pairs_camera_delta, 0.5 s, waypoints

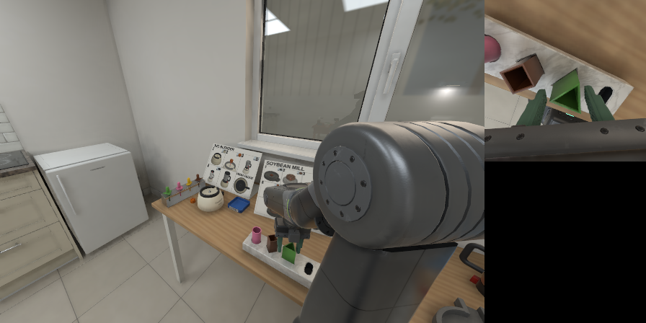R 167 313 581, 0 93 37, 100 3 -7, 55. Base. Camera 595, 0 -93 -37

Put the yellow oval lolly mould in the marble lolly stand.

position x=+57 y=-50 z=-16 rotation rx=-0.3 ry=+7.1 rz=+2.8 grip=+3 | base forward=+0 left=+0 turn_left=+0.0
